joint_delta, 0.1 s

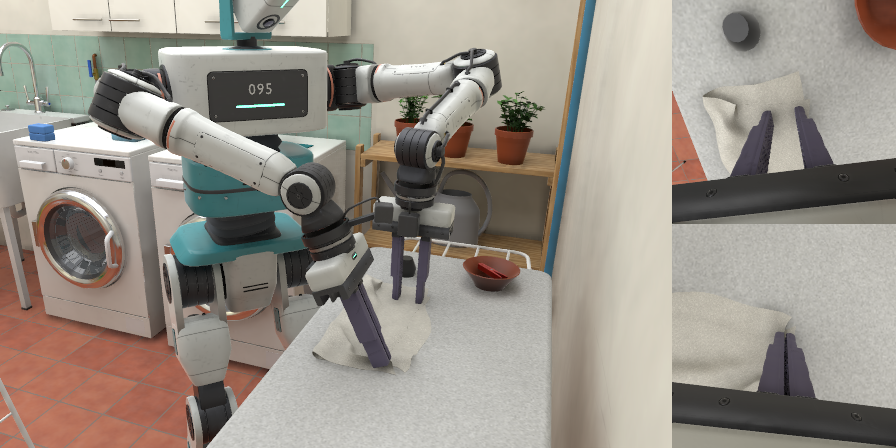R joints 97 8 -117 61 -71 46 1, 637 9 897, 28 30 -91, 73 -68 0, 2. L joints 101 32 -114 94 99 -71 14, 482 153 893, 0 0 -100, 71 71 0, 29. Torso joints 373. Camera 1225 -338 1345, -85 40 -35, 42 91 1

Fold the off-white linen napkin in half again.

R495497500494502502496498 L498499499500498502501490
